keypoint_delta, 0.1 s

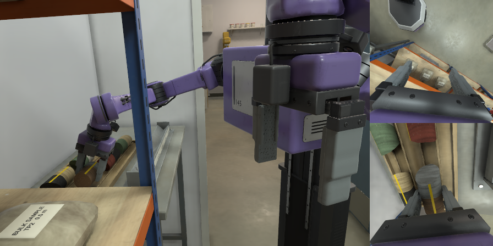R -304 341 720, -36 93 2, 93 36 -7, 51. L 115 134 270, 0 100 0, 33 0 -94, 94. Base. Camera 403, -1 27 96, 100 5 0

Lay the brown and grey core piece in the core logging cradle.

R513466510532517499517498500 L501500500 B500500500
